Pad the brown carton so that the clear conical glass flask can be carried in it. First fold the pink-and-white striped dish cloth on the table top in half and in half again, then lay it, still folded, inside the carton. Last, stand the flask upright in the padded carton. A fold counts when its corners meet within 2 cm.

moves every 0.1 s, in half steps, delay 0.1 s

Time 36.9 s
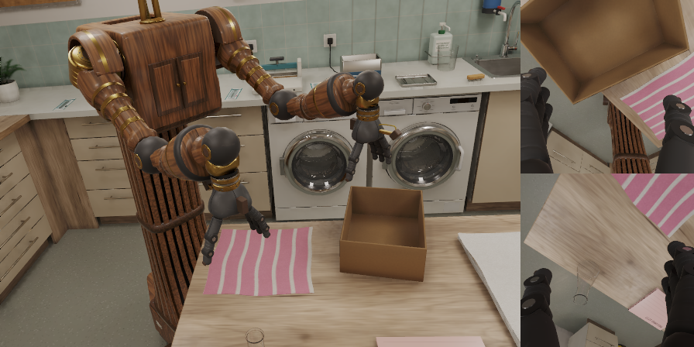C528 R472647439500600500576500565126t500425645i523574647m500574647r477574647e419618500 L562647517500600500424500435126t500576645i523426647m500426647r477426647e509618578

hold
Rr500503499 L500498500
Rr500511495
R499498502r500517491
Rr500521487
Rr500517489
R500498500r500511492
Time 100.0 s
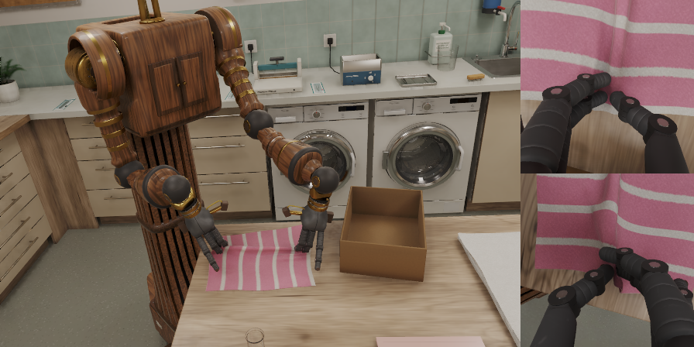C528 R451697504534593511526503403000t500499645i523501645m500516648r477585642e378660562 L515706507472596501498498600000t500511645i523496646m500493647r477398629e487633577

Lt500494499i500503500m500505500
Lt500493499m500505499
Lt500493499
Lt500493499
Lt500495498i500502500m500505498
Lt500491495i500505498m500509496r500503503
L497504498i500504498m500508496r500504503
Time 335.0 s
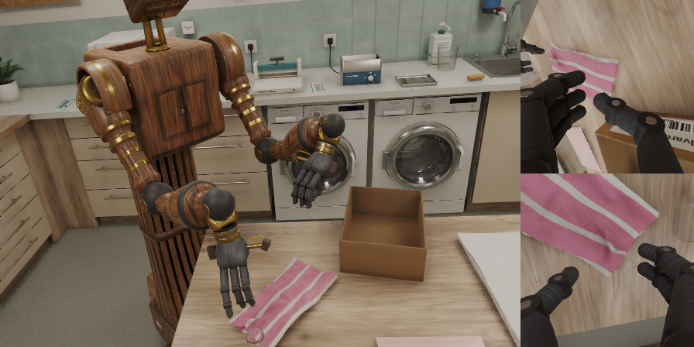C528 R474688444513598486484488402067t500457645i523542646m500543647r477585638e413657513 L520671513463581455551558563009t500494639i523467647m500467647r477468647e493665596

R527510486519548500500r500502499
R525510485519546500500r500502499
R524508486519544500500
R523510488516542500500r500502500
R521522489513534501500
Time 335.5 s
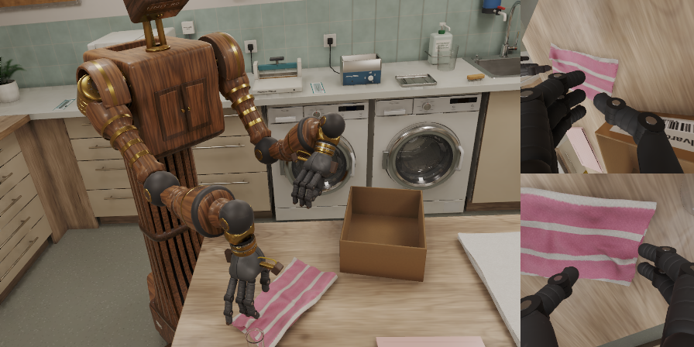C528 R482691440509600499443505418067t500457645i523542646m500543647r477587637e419643504 L520671513463581455551558563009t500494639i523467647m500467647r477468647e493665596

R514534492510522499500r500502500
R508538495505512499500r500503499
R501538498r500503498
R496532502r500504498
R491524507
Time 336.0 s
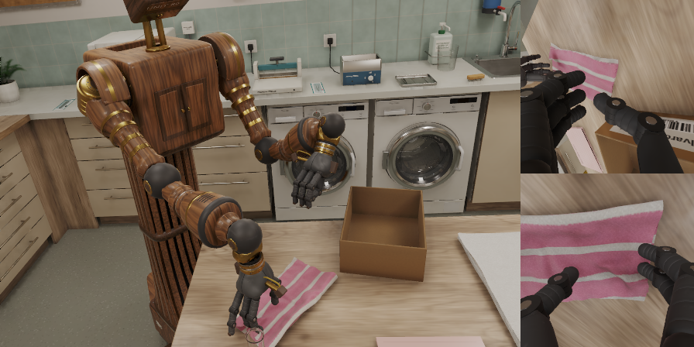C528 R484701439509600504434509425067t500457645i523542646m500543647r477591636e421637501 L520671513463581455551558563009t500494639i523467647m500467647r477468647e493665596

R487514511
R485504514r500503499
R485500514r500503498
R483498513r500503498
R483498513r500504497
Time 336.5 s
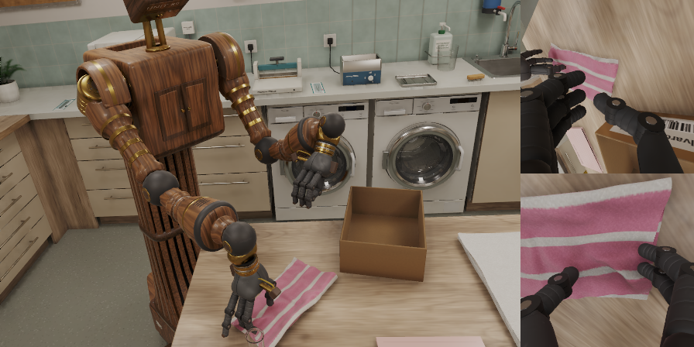C528 R480703442510599503434509425067t500457645i523542646m500543647r477596634e418645504 L520671513463581455551558563009t500494639i523467647m500467647r477468647e493665596

R484500516r500503498
R484500516
R482498515r500502499
R481496517r500502499
R483492518r500502498
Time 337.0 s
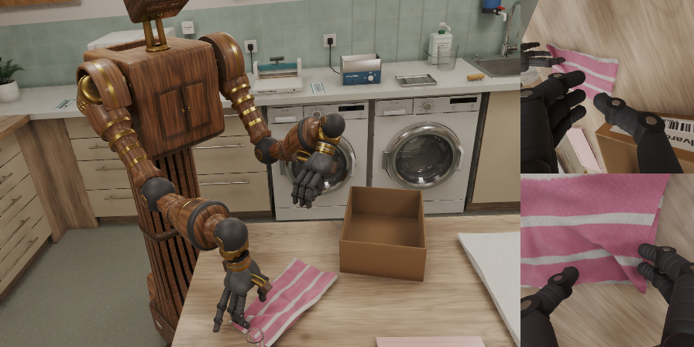C528 R475703447510599503434509425067t500457645i523542646m500543647r477601631e413653509 L520671513463581455551558563009t500494639i523467647m500467647r477468647e493665596

R487470518r500503497
R493452517
R497450512r500501499
R498462511
R500478504
